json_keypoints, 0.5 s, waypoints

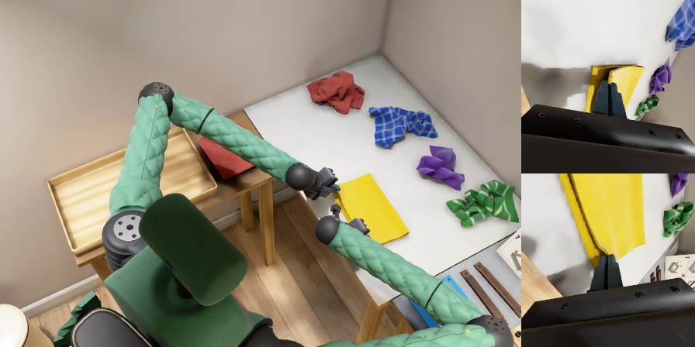R 663 -85 47, 61 -28 -74, 67 -31 67, 3. L 749 104 48, 61 -28 -74, 67 -32 67, 3. Base. Camera -148 -445 1620, 40 41 -82, 67 -74 -4
{"right": {"points": [589.6, -50.9, 135.7, 655.1, -81.0, 39.1, 670.3, -88.0, 54.3]}, "left": {"points": [676.3, 137.7, 137.3, 756.8, 100.3, 55.7, 741.4, 107.5, 40.5]}, "base": [0.0, 0.0, 0.000]}

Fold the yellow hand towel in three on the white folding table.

{"right": {"points": [581.8, -46.3, 119.7, 647.9, -76.8, 23.8, 662.1, -83.3, 38.0]}, "left": {"points": [672.7, 139.2, 121.6, 752.4, 102.1, 39.3, 738.8, 108.4, 25.7]}}
